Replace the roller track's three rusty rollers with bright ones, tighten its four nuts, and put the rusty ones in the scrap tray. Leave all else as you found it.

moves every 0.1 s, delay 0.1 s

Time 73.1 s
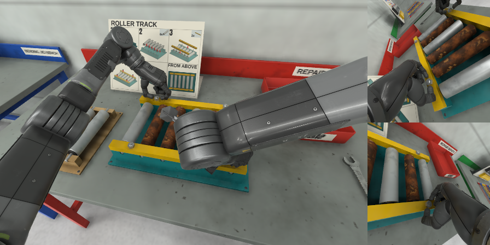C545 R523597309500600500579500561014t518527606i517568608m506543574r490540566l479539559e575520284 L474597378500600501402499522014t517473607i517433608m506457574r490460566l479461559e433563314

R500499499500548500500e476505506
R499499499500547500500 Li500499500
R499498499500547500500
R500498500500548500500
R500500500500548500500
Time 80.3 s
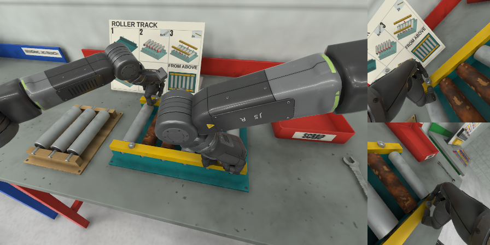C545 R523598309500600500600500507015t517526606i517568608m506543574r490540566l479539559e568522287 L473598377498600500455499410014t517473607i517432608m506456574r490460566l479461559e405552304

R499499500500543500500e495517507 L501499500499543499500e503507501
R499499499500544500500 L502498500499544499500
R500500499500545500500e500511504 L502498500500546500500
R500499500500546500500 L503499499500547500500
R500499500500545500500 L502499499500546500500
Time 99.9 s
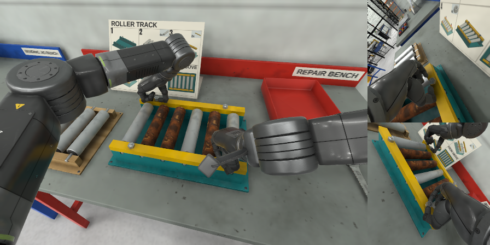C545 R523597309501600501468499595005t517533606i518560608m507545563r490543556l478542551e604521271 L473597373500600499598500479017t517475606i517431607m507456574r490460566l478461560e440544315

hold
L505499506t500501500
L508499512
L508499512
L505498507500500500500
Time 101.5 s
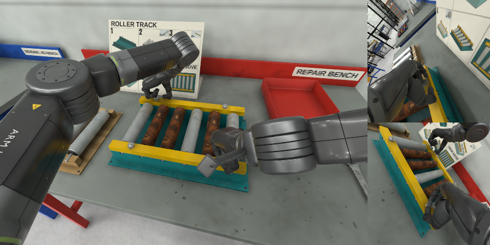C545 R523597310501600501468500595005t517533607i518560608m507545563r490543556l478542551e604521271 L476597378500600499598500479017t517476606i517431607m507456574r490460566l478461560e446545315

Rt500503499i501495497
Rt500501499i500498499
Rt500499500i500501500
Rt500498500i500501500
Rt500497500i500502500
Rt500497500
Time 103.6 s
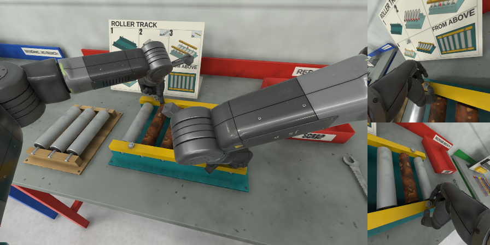C545 R523597309500600500585500552017t517524607i517569608m507543574r490540566l479539559e573520285 L475598378499600499537499407017t517476606i517431607m507456574r490460566l478461560e419543310

R500499498500548500500e480504505 L500498500500535500500
R500499499500548500500 L500499500500535500500t499499500
R500499499500548500500 L500499500501535499500
R500500500500548500500 L500500501500535499500t498499499
R500499500500547500500 L500499502500535500500t498499499
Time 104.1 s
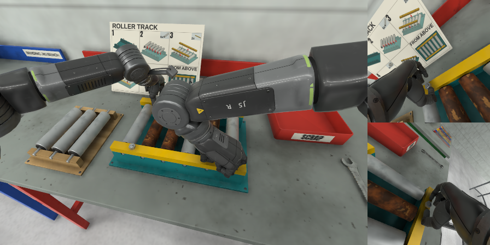C545 R523598310500600500595500468017t517524607i517569608m507543574r490540566l479539559e565525289 L475599380499600500474499404018t518477607i517431607m507456574r490460566l478461560e408546306

R500499500500547501500 L500499502500535500500t497498499
R500500500500548501500 L499499502500535499500
R501500501500544500500 L500499502500532499500
R501499500500527500500 L502499501499520499500t498498499
Lt499498499
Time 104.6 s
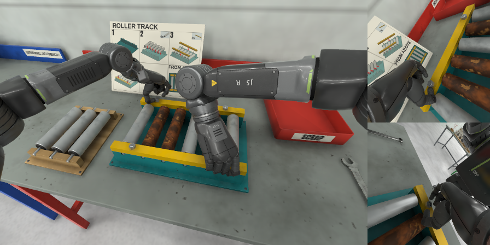C545 R523598310500600500539500408017t517524607i517569608m507543574r490540566l479539559e570530290 L474599381499600501423500437018t516476606i517431607m507456574r490460566l478461560e408552306

hold
L502498498500500500500
R501499499500500500500
Rt500504500i500496500 Lt501500500i500503500
Rt500505500i500494500 Lt502500500i501505500
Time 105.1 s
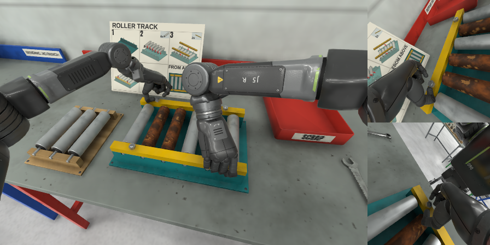C545 R523598310500600500531500405017t517524607i517569608m507543574r490540566l479539559e571530290 L475599381500600501419500442017t515475606i517431607m507456574r490460566l478461560e409553306

Ri501494500
Ri501494500 Li500505500
Rt500502500i501494500 L502499498t501500500i500504500
Rt500502500i500494500 Li500504500
Rt500503500i500497500 Li501505500
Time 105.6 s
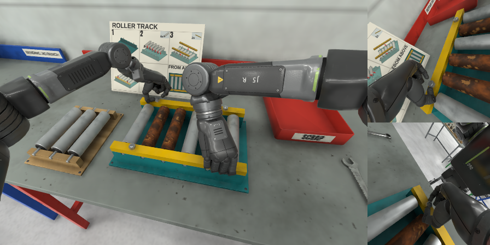C545 R523598310500600500531500405008t517530607i518560608m507543574r490540566l479539559e571530290 L475599381500600501419500442014t516476606i518438608m507456574r490460566l478461560e409553306

Rt500501499i500498498m500500499
Rt501503498i501496497m500500497r500500498l500500498 Li500505500
Rt501505497i501494496r500500497 Li500505500
Rm500500497r500500497l501500497 Li500505500
Rt500505498i501492497m500500497r500500497 Lt501499499i500501499
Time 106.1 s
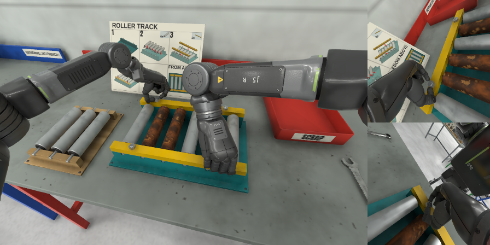C545 R523598310500600500531500405005t518531606i518559608m507543572r490540564l479539558e571530290 L475599381500600501419500442011t516476607i519444608m507456574r490460566l478461560e409553306

Rm500500497r500500497l501501498 Lt501496499i500502498m500500499r500500499l501499499
Rm500500497r500500497l500500498 Lt501493498i501504496m500500497r500500497l501500497
R501499499500497500500 L502499498500498500500i501506496l501500497
R501499499500484500500t500505497m500500497r500500497l500500498 L502499498499491500500m500500497r500500497
R501499498500471501500 L503498498499484500500i501502499m500500497r500500497l501500497e496491499
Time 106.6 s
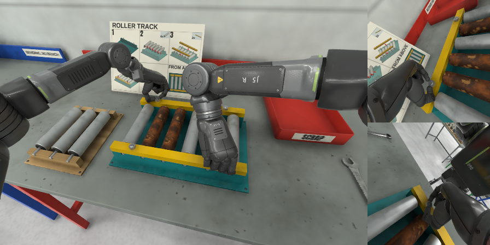C545 R523598310500600500532500405004t518532607i518559609m507543568r490540560l479539554e571530290 L474599381500600501419500441005t516472606i519448606m507456571r490460563l479461557e408553306

R501499498500465500500m500500497r500501497l500501498e487495500 L503498497500480500500i500501500m500500497
R502499498500464500500 L504498497500479500500m500500497r500500497l500500498
R502498498501464500500 L505498497500479500500t503499499m500500497r500499497l500500498
R502500498500464500500m500501499r499501499l500501499 L505499497500479501500m500500497
R502499498500464500500 L506498497500479501500t505498499m500500497r500499498l500499498
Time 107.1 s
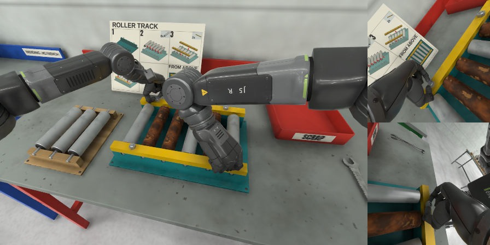C545 R523598310500600500580500439004t518532606i518559609m507543564r491541557l479541552e567528289 L474599380500600500443500418003t513471606i520449606m507456566r490460559l479461554e407548304

R502499498500464500500e497488496 L506498497500479500500r500499498e505497503
R502498498501465500500t500504498m500501499r500502499e497481493 L507498497500479500500m500499498
R502498498501465500500e499481492 L507498498500479500500t506499499r499499499l500499499
R502499499500464500500 L508498498501480500500t506496499i501505499r499499499
R502499499500464500500 L508499498500480501500l500499499
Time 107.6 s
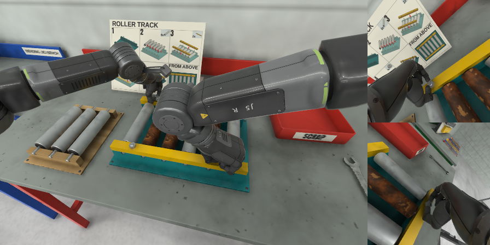C545 R524597309500600500600500500005t518532607i518559609m507545563r490543556l478541551e567520286 L473598379500600499477499403003t512470606i519449606m507455563r490458557l479460552e408544305

R501498498500464500500 L509498498500479501500t506495499r500499499
R501499498500465501500 L510499498500479501500t507495498i501506498l500499500e518494508
R501500499500464501500 L510499498500479500500t508495497i501506497
R502499499500464500500 L510499499500480500500t509495497i500507496
R502499498500464500500 L509499498500479501500t508496498i498507496
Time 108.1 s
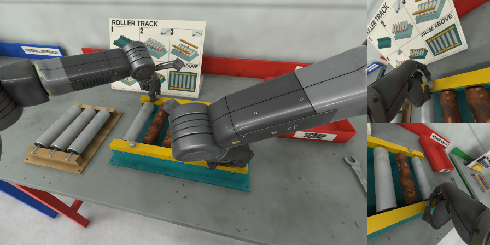C545 R524596309500600500583500555005t518533606i518559609m507545562r490543556l478541551e576516283 L473597379500600499510499400000t508466606i522450607m507455563r490457556l478458551e414542307

R502499498500464501500 L509498498500479501500
R502499498500464501500t499503498i502491495 L510498498500479501500t509496498i500506496
R501499498500464501500 L511498498501479500500e525496508
R501499498500464501500 L511498498501479500500
R501500498500463501500 L511498499500480501500
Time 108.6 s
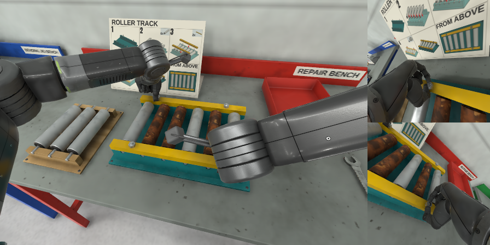C545 R524596309501600500526500597005t518533606i518559609m507545562r490543556l478541551e591517277 L473598378500600499549499413000t508463605i520452607m507455563r490457556l478458551e422541310

R501500498500464501500 L512498499500480501500
R501500498500468501500 L512498500500481500500
R502500498500480501500e515503490 L512498500500488500500
R502500498500492501500
hold
